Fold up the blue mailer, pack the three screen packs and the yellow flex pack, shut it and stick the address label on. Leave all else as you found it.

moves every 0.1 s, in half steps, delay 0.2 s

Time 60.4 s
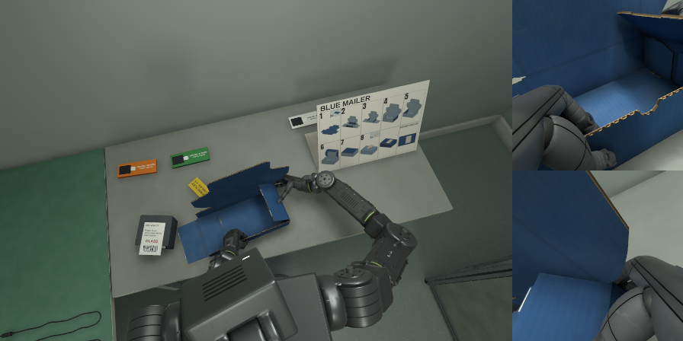C566 R506767345417532454461528588080t516488603i518588605m503590605r490590602l476587587e592724286 L481776305543588520530507405000t512475604i517465603m504466601r490461602l477460591e435744206

R503506490527528491500l500502499
R506502493514524492500t494503500l500499500 Lt502471487
R507502495510522494500t493503501e526470505 L500504500
R500498496509522494500i499497501e527454524
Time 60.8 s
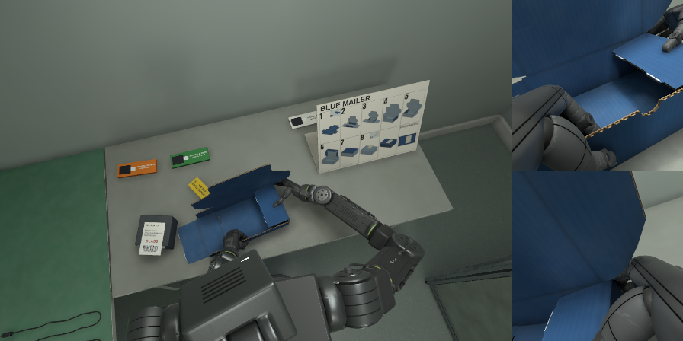C566 R506769344413543475479513597080t516488602i518592603m503590605r490590602l477588585e596723281 L482776304543588520530507405000t512475604i517465603m504466601r490461602l477460591e435744206

R499496496507520495500t493503500i499496501l500499501e526426559
R502492495509524494500t494504500
R517496493509536490500t495505500i500496501
R527500493510546481500t496505501l499500500
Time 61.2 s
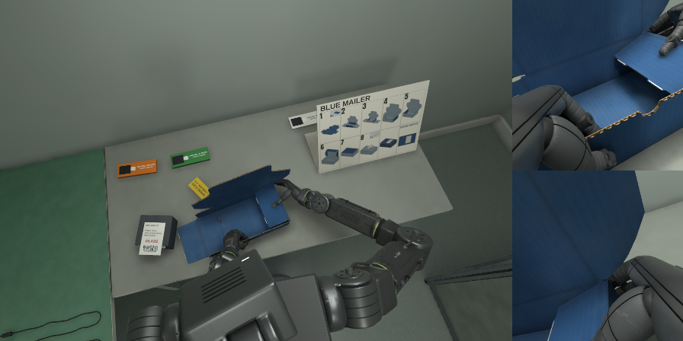C566 R506768344412545486489510599080t512488602i516590604m503590605r490590602l477588586e600713288 L482776304543588520530507405000t512475604i517466602m504466601r490461602l477460591e435744206

R532504494509554473500t496505501i501497501l500501500
R530504490506560467500t497505501
R525502488502562462500t497504501i501500500e479498528
R522502485501564459500i501504499e465514531
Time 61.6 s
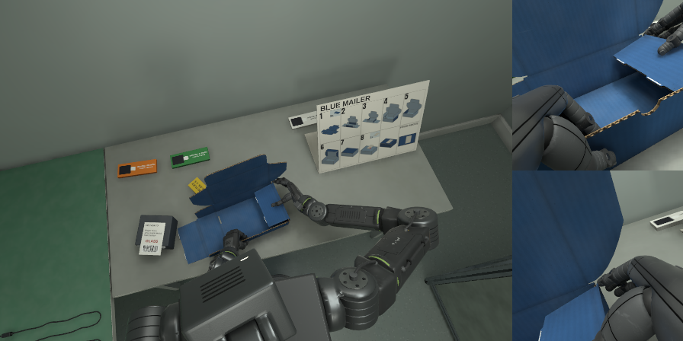C566 R510768344417554513518504598080t513492603i517584606m503590605r490590602l477588586e601703296 L481776305543588520530507405000t512475604i517465603m504466601r490461602l477460591e435744206

R517502484499562460500i500505498
R513502484497558460500t495504500e451550517
R510502487497546467500t495503499e460564492
R507502491497530477500t494503499e476554484
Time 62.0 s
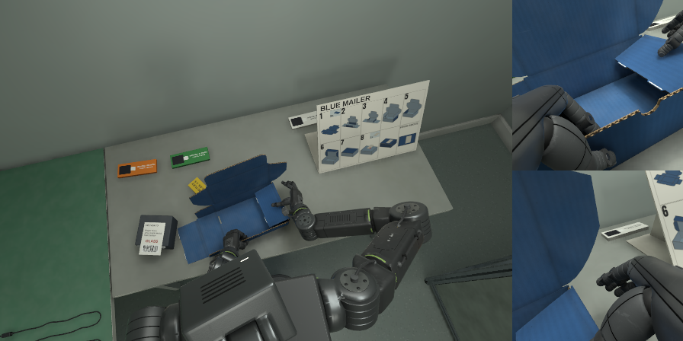C566 R514768343439570538551498586080t514492604i518586605m503590605r490590602l477587586e595706300 L481776305543588520530507405000t512475604i517465603m504466601r490461602l477460591e435744206

hold
Rt495502500
hold
Rt491503500
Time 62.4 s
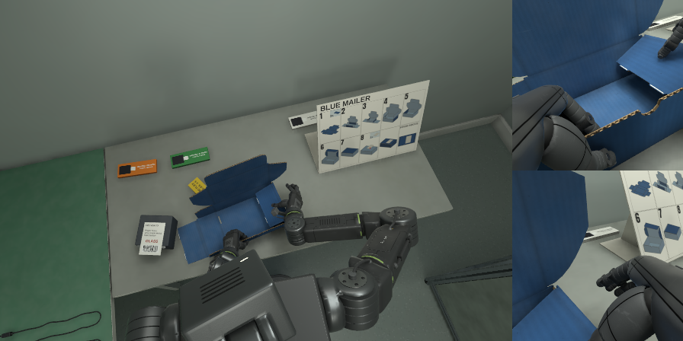C566 R515768342451576544561494579080t515492603i517585605m503590605r490590602l477587586e592713298 L481776305543588520530507405000t512475604i517465603m504466601r490461602l477460591e435744206

Rt492503500
Rt492503500
Rt492503500
hold
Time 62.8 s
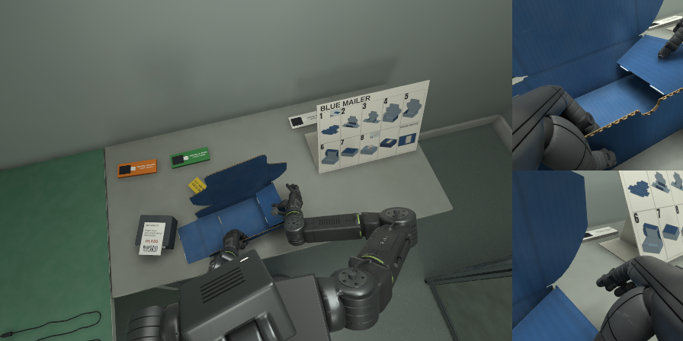C566 R515768342451576544562494579080t514492603i517585605m503590605r490590602l477587586e592713298 L481776305543588520530507405000t512475604i517465603m504466601r490461602l477460591e435744206

hold
hold
Rt492503500
hold
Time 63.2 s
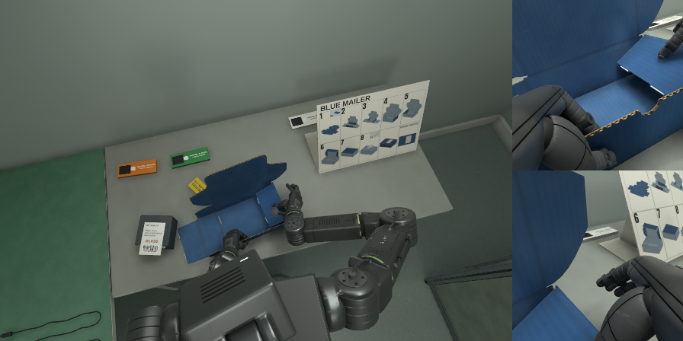C566 R515768342452576544562494578080t514492603i517585605m503590605r490590602l477587586e592713298 L481776305543588520530507405000t512475604i517465603m504466601r490461602l477460591e435744206

hold
hold
hold
Lt503471487i498515491
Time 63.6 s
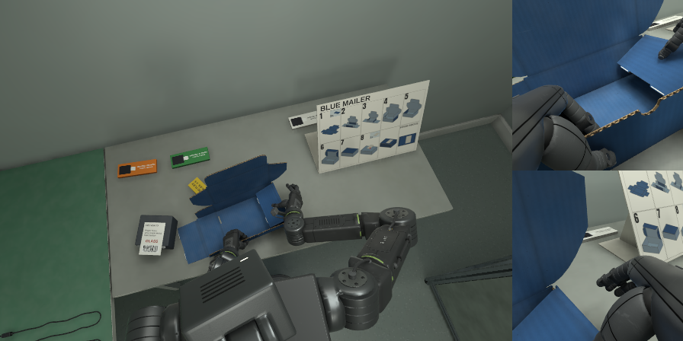C566 R515768342452576544562494578080t513492603i517586605m503590605r490590602l477587586e592713298 L481776305543588520530507405000t512475604i517465603m504466601r490461602l477460591e435744206

Rt492503499
hold
hold
hold
hold
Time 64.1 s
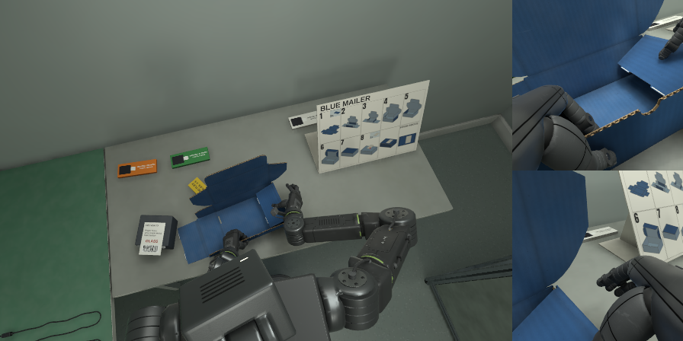C566 R515768342452576544562494578080t512492603i517586605m503590605r490590602l477587586e592713298 L481776305543588520530507405000t513475604i517465603m504466601r490461602l477460591e435744206

Rt494502500
hold
hold
Rt495503500
hold
hold
Rt495502500
hold
hold
hold
hold
hold
Rt495502500
hold
hold
Rt496502500
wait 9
Rt496502500
hold
hold
hold
hold
hold
hold
Rt497502500
hold
hold
hold
hold
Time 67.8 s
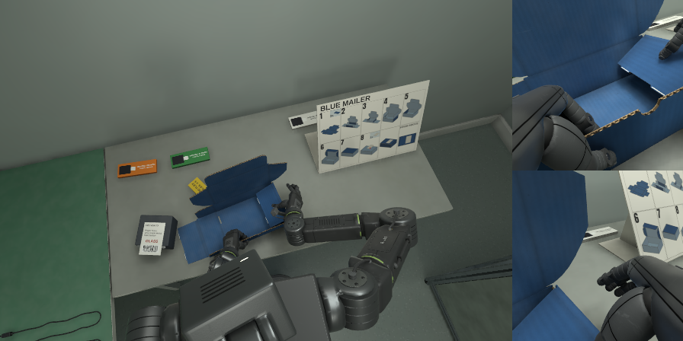C566 R515768341452576544561494579080t513492603i517587605m503590605r490590602l477587586e592713298 L481776305543588520530507405000t513475604i517465603m504466601r490461602l477460591e435744206

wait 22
R486502501499502496500t498506502i500498500m500497500r500498500l500498501e491560445
R477504503495508493500t499512502i500495500m500494500r500495500l500496502e471616389
R475508503491514488500i500496500l500496502e437658338
R485512506490520485500t500507500i500499499m500494500r500496500l499495502e393660319
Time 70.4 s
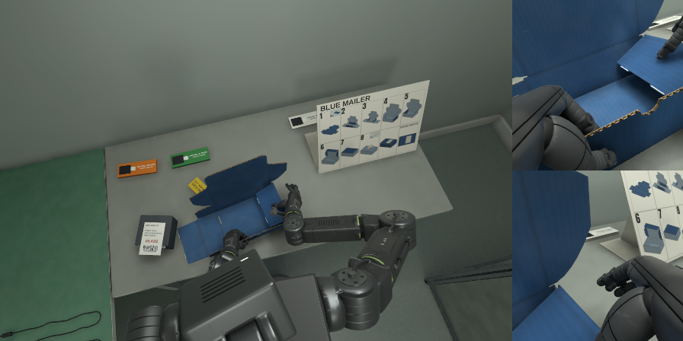C566 R513768342452577543562494579077t513496604i517583606m503587605r490588602l477584588e591720292 L481776305543588520530507405000t513475604i517465603m504466601r490461602l477460591e435744206

R499518503490524485500t499504500m500494500r500496500l499495502e383626338
R509522496493522488500t499504500i501503498m500494500r500495500l499494502e405580381
R510522492497520493500t499505500i501508498m500494500r500495500l500495501e435544423
R506520489500516496500t498505500m500495500r500495500l500496500e454526449 Li498516490
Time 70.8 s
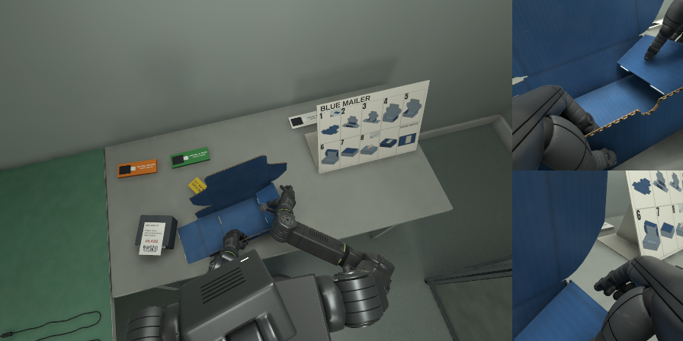C566 R511770342462582542569494572065t515502604i517579607m503580605r490582602l477574592e575742267 L481776305543588520530507405000t513475604i517465603m504466602r490461602l477460591e435744206

R504518490501512497500t497505500i500507498m500495500r500495500l500499499e465518460
R503518490t497502500m500495500r500495500l499501499e474512467
R501518491t496500500m500495500r500495500l499503498e479510470
R501516491m500495500r500495500l499503498e483508473
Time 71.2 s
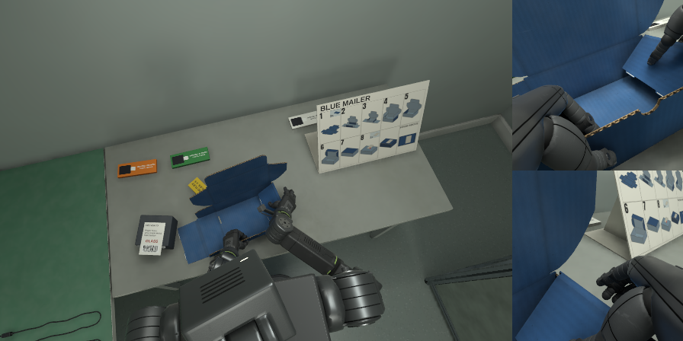C566 R512772340466583545574494567062t517506604i518587605m503574605r490576602l478568593e569745259 L481776305543588520530507405000t513475604i517465603m504466601r490461602l477460591e435744206

R500514494m500495500r500495500l499504498e483506474
R501510497m500495500r500495500l499508498e485506478
R502508499m500495500r500495500e484504481
Rm500495500r500495500e484504481
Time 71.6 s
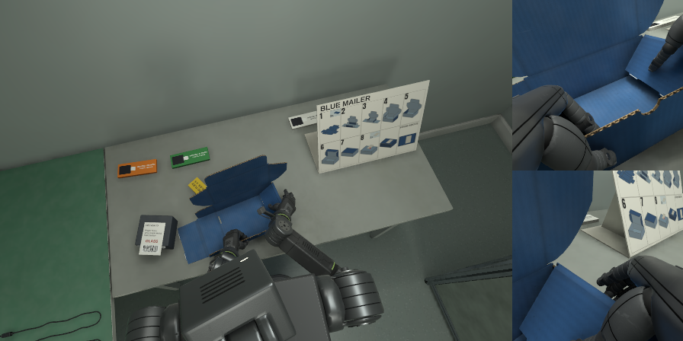C566 R512774339467583545574494567060t516504604i518587605m503567605r490569602l477572593e567747255 L481776305543588520530507405000t513475604i517465603m504466601r490461602l477460591e435744206

R503504501m500496500r500495500
R503504501m500496500r500495500e484504481
Rm500496500r500495500e484504483
Rm500496500r500495500
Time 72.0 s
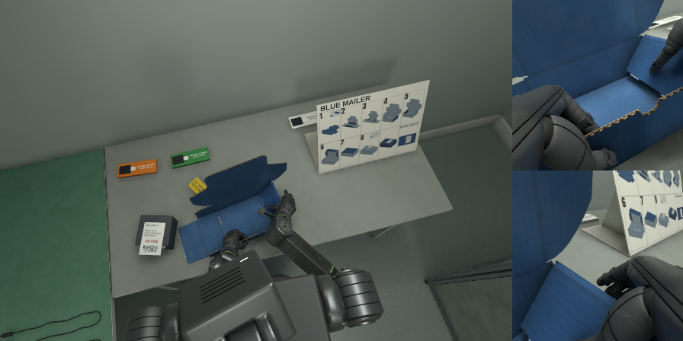C566 R512775339467583545574493567058t516504604i518587605m504562605r490564602l477576591e565747252 L481776305543588520530507405000t513475604i517465603m504466601r490461602l477460591e435744206

Rm500496500r500495500
Rm500496500r500495500
Rm500496500r500495500
Rm500496500r500495500
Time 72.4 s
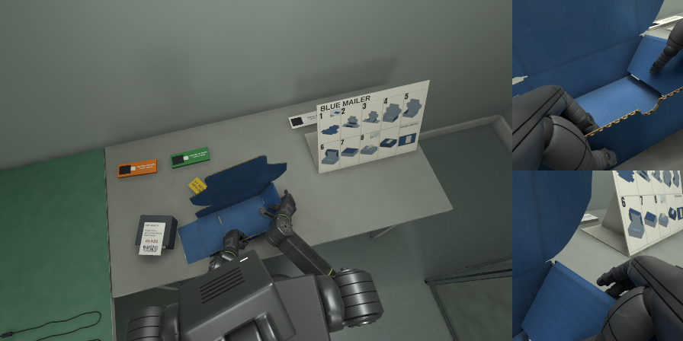C566 R512775339467583545574493567056t516503604i518587605m504557605r490558602l477576591e563747251 L481776305543588520530507405000t513475604i517465603m504466601r490461602l477460591e435744206

Rm500496500r500495500
Rm500496500r500495500
Rm500496500r500495500
Rm500496500r500495500
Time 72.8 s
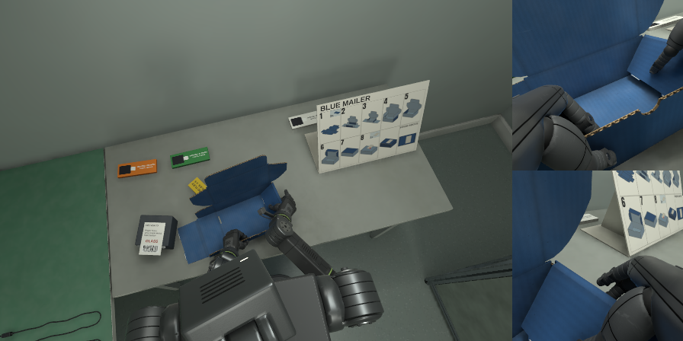C566 R512775339467583545574493567053t516504604i518587605m504552605r490552602l477576591e563747251 L481776305543588520530507405000t513475604i517465603m504466601r490461602l477460591e435744206

Rm500496500r500495500
Rm500495500r500495500
Rt497512500i500496501m500498499r499514500l500499500
Rt498526497i500489502m500496497r500517500
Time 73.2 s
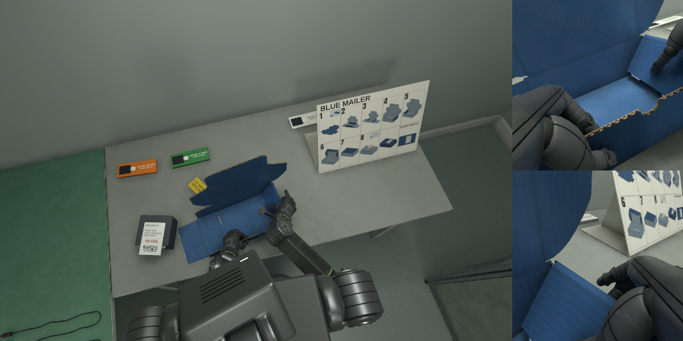C566 R512775339467583545574493567051t516503604i518587605m504549606r490546602l477576591e563747251 L481776305543588520530507405000t513475604i517465603m504466601r490461602l477460591e435744206

R500502500500500500500t500537492i499482503m500493495l500498501
Ri500486501m500491495l500498501
Rt501523493i500488499m501484494r500500499
Rt501518494i500494498m501483494r500495500l501499500
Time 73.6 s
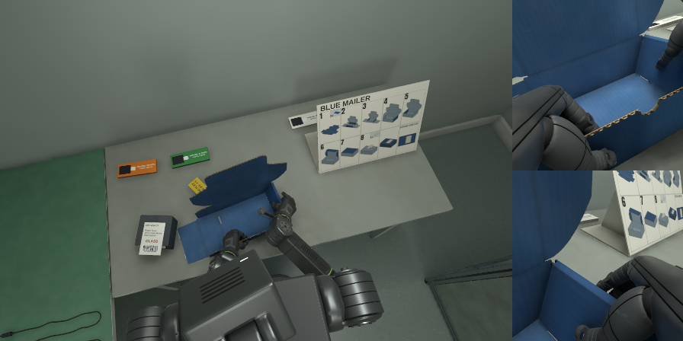C566 R512775339467583545574493567022t515523603i517567609m503549604r490562603l476574592e563747251 L481776305543588520530507405000t513475604i517465603m504466602r490461602l477460591e435744206

Rt502529490i500485493m503476492r500490500l500501500
Rr500486500
Rt500530489i500492496m500476489r500487500
Rt500531487i500498499m503475486
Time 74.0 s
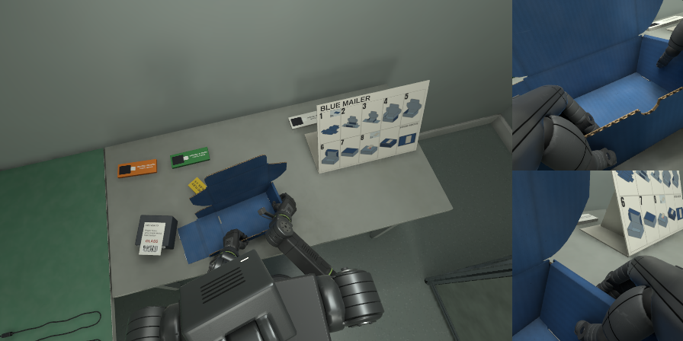C566 R512775339467583545574493567013t516523604i517553603m502547608r490551602l477573592e563747251 L481776305543588520530507405000t513475604i517465603m504465602r490461602l477460591e435744206

Ri500499500
hold
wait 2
R498500501m504475484
R498498501e488502492
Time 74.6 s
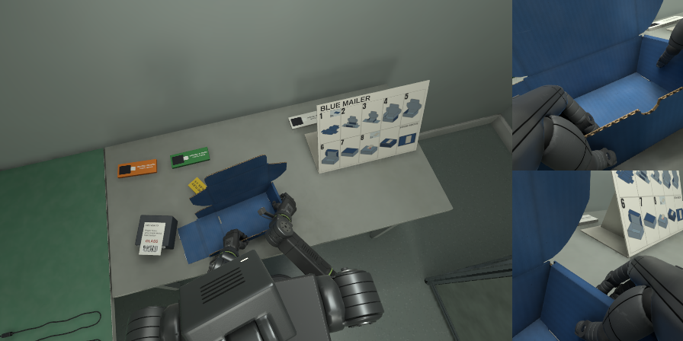C566 R512775339467583545574493567014t516523605i517553603m502546608r490545602l476574592e563747251 L481776305543588520530507405000t513475604i517465603m504465602r490461602l477460591e435744206

Re487504490
hold
hold
Ri500499500m504474483
R500500500
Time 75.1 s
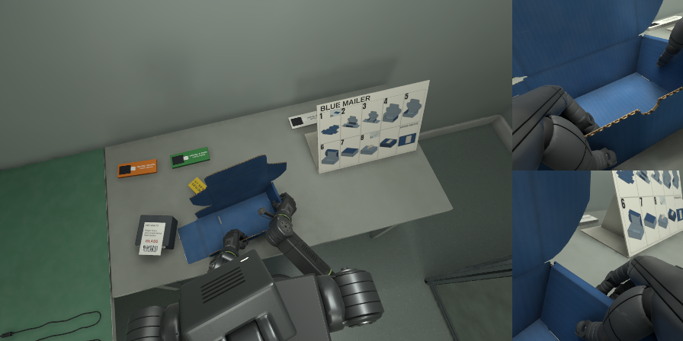C566 R512774339467583545574493567014t515523605i517553603m502547608r490545602l476574592e562748250 L482776305543588520530507405000t513475604i517465603m504465602r490461602l477460591e435744206

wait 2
Lt501485495i499509495m500504497
Rm504473482 Lt499500500i500501500m500501500
Lt500501500i500499500m500499500r500499500l500499500
Lt500501500i500499501m500498500r500498500l500498500
Lt500501500i500498501m500498500r500497500l500497500
Lt500502500i500498501m500497500r500496500l499496500
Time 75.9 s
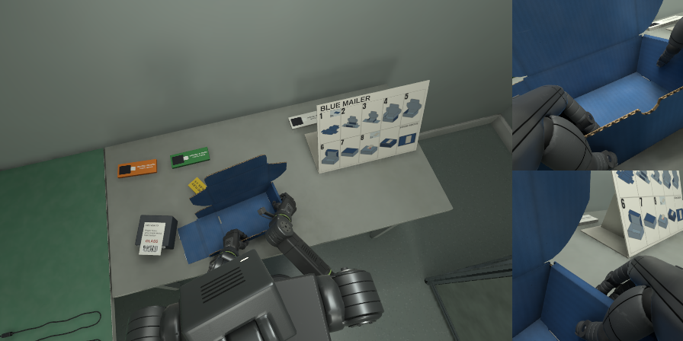C566 R512774339467583545574493567014t515523605i517553604m502546608r490545602l476574592e562748249 L481777305543588520530507405001t513477604i517463603m504464602r490461602l477459591e435744206

Ri500501500m504472481 Lt500507500i500484502m499483503r500485501l499489500
Lt500511500i500479501m499482502r500483501l500482501
Lt500515500i500474501m499476502r500482500l500480501
Rt500531487i500497499m504475484 Lt500516500i500479500m500478501r500484499l500481501
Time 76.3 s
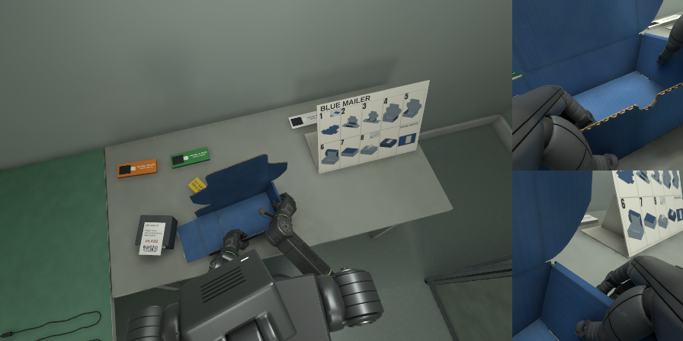C566 R512774339467583545574493567014t516523605i517554604m502546608r490545602l476574592e562748249 L482777305543588520530507405019t513483604i517451606m503451604r489448603l475449592e435744206

Lt500517501i500480500m500478501r500482499l499481499
Rt500531486i500498499m504473482 Lt500513501i500484500m500482501r500485500l500485498
Lt500508500m500489500r500486500l502491497
Lt500502500l502494498
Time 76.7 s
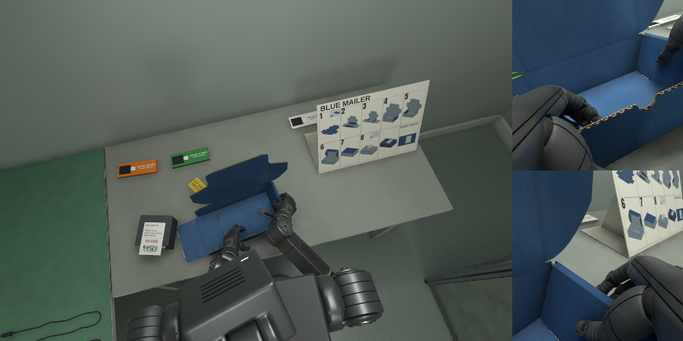C566 R512774339467583545574493567013t515524605i517553603m502546608r490545602l476574592e562748249 L482777305543588520530507405066t513503605i517425606m503425605r489428603l475424591e435744206

Lt500498500
Ri500499500m504472481 Lt500497500
L500488496511500506500i500499499e490494491
L502464488533502517500e490484470
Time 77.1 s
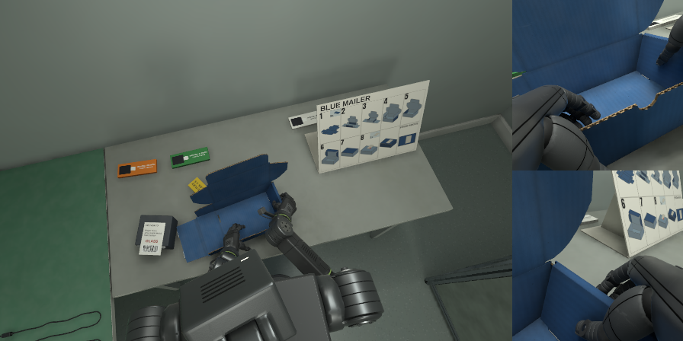C566 R512774339467583545574493567013t516524605i517554603m502546608r490545602l476574592e562748249 L482777305543588520530507405071t513503605i517420606m503420605r489420603l477419589e435744206

L501442480552504527500e499474444
L500428474561508534500e512464426
L497418471562512538500e513460424
L494412470561518538500
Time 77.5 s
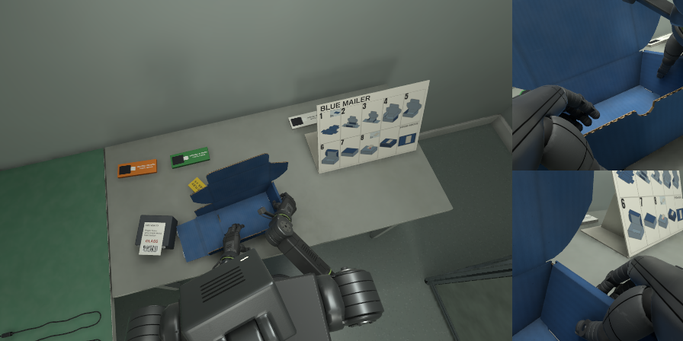C566 R512774339467583545574493567013t516524605i517554603m502547608r490545602l476574592e562748249 L481769303533586539527531409070t513502605i517419605m503420605r489419603l477418589e435741199

L490424487551532536500
L485450517533550530500
L480476542515564526500
L474492560504570526500
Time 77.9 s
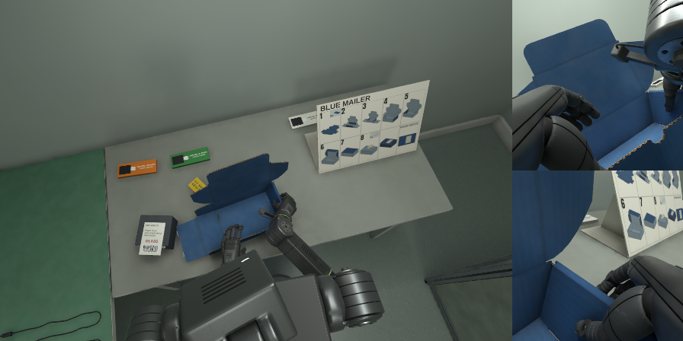C566 R513774339467583545574493567013t516524605i517554603m502546608r490545602l476574592e562748250 L480756302526577559499561421070t513502605i517419605m503420605r489419603l477418589e428737194

Rt499530487m504471480 L472498565500572526500
Rm504472481 L472500565498574527500
L482516568491572532500
L499544574481570544500e414406722
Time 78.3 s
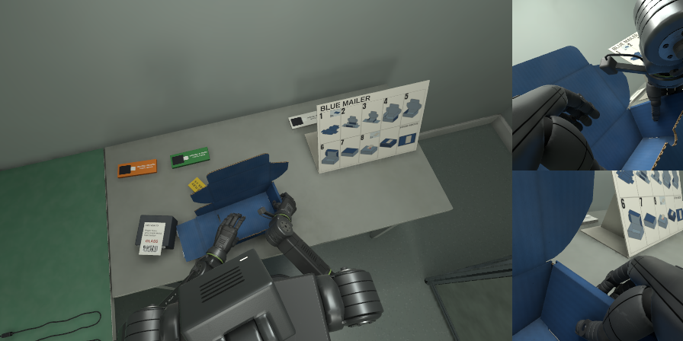C566 R512774339467583545574493567013t516524605i517554603m502547608r490545602l476574592e562748249 L477756311535580549464560428070t513502605i517419605m503420605r489419603l477418589e396734225

L520570576472566554500e472412731
L539584575468562560500
L559588573465554564500
L583588572464542562500
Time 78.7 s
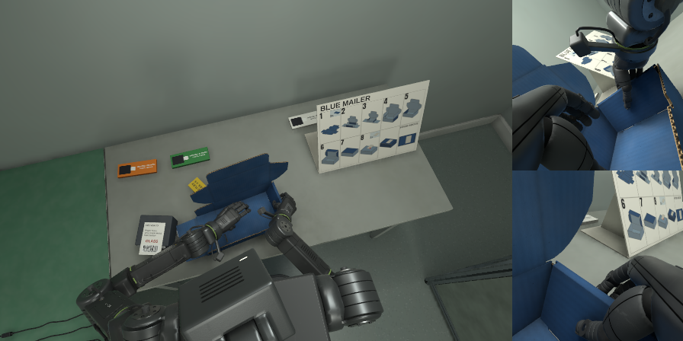C566 R512774339467583545574493567013t516524605i517554603m502547608r490545602l476574592e562748249 L481768323524594523423533446070t513502605i517419605m503420605r489419603l477418589e388721260

L583582557471528551500
L559574535481516533500
Rm504472480 L527556513
L507534501
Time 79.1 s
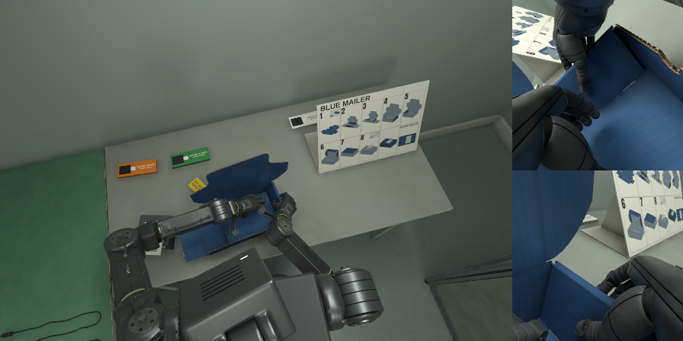C566 R512774339467583545574493567013t516524605i517554603m502546608r490545602l476574592e562748249 L492782332500600505410503456070t513502605i517419605m503420605r489419603l477418589e406715288

R499498498499500503500
R500496500498500505500e493504492
R500492500496500510500t499529487m504473481e488504487 Lt500497500
R500490500494500511500m504472480e484504483 Lm501499501
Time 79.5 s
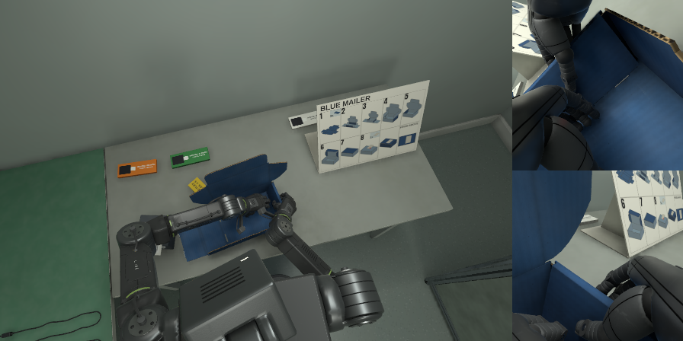C566 R512774339466583545574494567013t516524605i517554603m502546608r490545602l476574592e562748249 L493783332499600505410501457072t512504604i517419605m503420605r489419603l477418589e409715289

R500490500496500510500e488502486 Lt500496500
Lt500495500
Rt499527488i500498499m504473481 Lt500494501i500500501
R499492498
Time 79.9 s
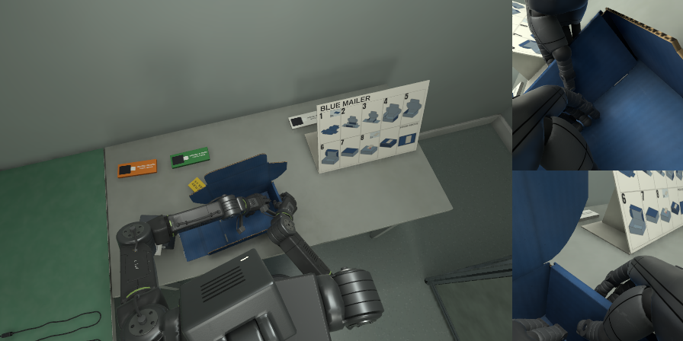C566 R513774340463582543574499567011t514525604i517553603m502546608r490545602l476574592e560748247 L492783332499600505410501457073t513505604i518419605m503420605r489419603l477418589e409716289

Rt500527489i500499500m504471480 Lt500494501
Lt500493501m501499501
hold
Lm501498501
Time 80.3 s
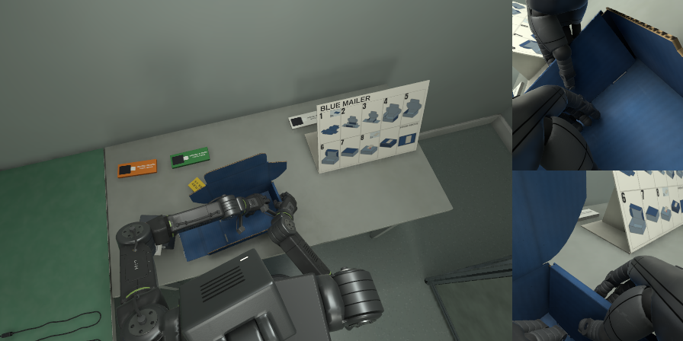C566 R513774340463582543574499567009t514527604i517553603m502546608r490545602l476574592e560748247 L492783332499600505410502457072t513504604i518419606m503420605r489419603l477418589e408716289

Rt501523490m504473481 Lt500492501
hold
Rt502522490i500496498m504473480 Lt500491501i500500499
Rr500497500
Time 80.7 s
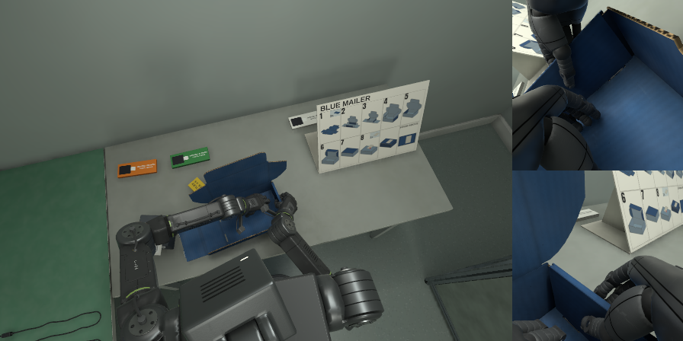C566 R513774340463582543574499567005t513531603i517552603m502545608r490545602l476574592e560748247 L492783332499600505410502457072t513504604i518419606m503419605r489419603l477418589e408716289

Rt502523490i500498499m504472479 Li500501499
R497498499500514500500t501512496i500500501m502487493r500499500 L499514496t500490502
R496508500498536494500t499500500i500501501m500500501r500502500e420510489 L499510496
R494516500497544493500t500499500i500502501m500501500r500503500l500501500e395508484
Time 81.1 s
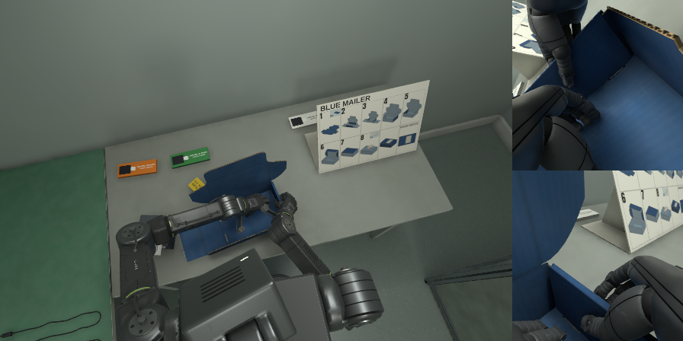C566 R513774340463582543575499566005t514531604i517551603m502545608r490543603l476574592e559748247 L492783332499600505410501456072t513504604i518420605m504419605r489419603l477418589e408716289

R494524500498534494500r500503500e415506487 Lt500490502i500499501
R496526501499518496500i500500499l500499500 Lt500490501m501499501
R500526500i500498499l500498500 L501510497
R499526498i500496499l500497500 Lt500495500i500503500
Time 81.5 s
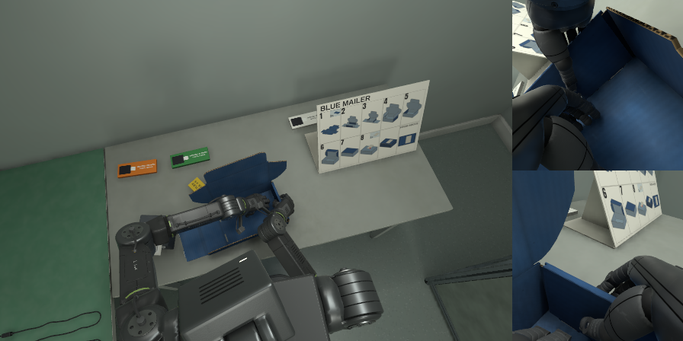C566 R512777340475584549586497550009t514529604i517552603m502548609r490547603l476574592e546749245 L492783332499600505410501456071t513502605i518419605m503418605r489419603l477418589e409715289

R499532498i500496500m500498499l500496500 Lt500492501i500505500m500502500
R500534500t499501499i500496500l500495500 Lt501486501i500508500m500504500
Rt499502499i500496500m500497499l500496500 Lt501487501i500505501
R498530501i500495499l501495500 Lt501489501i500503501
